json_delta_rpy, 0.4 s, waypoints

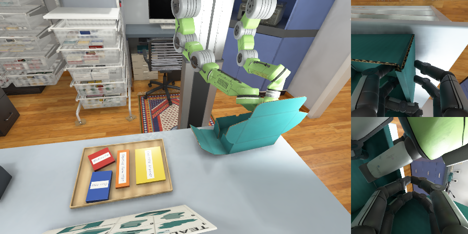R 570 152 969, 10 77 -64, 7 63 77, 0, tips 19 -3 146, 18 7 147, -18 9 147, -18 0 145. L 512 136 915, 41 -17 -90, 0 98 -19, 20, tips 18 15 143, 18 -21 144, -18 -16 144, -18 15 143. Base. Camera 1050 -426 1500, -74 16 -65, 17 98 5

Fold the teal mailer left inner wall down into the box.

{"right": {"position": {"x": -0.3, "y": -1.1, "z": -22.2}, "rotation": {"roll": -0.4, "pitch": 0.7, "yaw": 0.1}, "thumb": {"thumb_x": -0.9, "thumb_y": 18.6, "thumb_z": -11.3}, "index": {"index_x": 0.0, "index_y": -31.4, "index_z": -19.5}, "middle": {"middle_x": 0.0, "middle_y": -32.1, "middle_z": -19.4}, "ring": {"ring_x": 0.0, "ring_y": 24.0, "ring_z": -16.0}}, "left": {"position": {"x": -2.7, "y": 1.0, "z": -9.0}, "rotation": {"roll": 0.2, "pitch": 0.7, "yaw": -0.3}, "grip": 0.04, "thumb": {"thumb_x": 0.1, "thumb_y": -4.8, "thumb_z": -1.6}, "index": {"index_x": 0.0, "index_y": 16.4, "index_z": -4.3}, "middle": {"middle_x": 0.0, "middle_y": 12.7, "middle_z": -4.6}, "ring": {"ring_x": 0.0, "ring_y": -12.2, "ring_z": -4.6}}, "base": {"forward": 0.0, "left": 0.1, "turn_left": 0.0}}
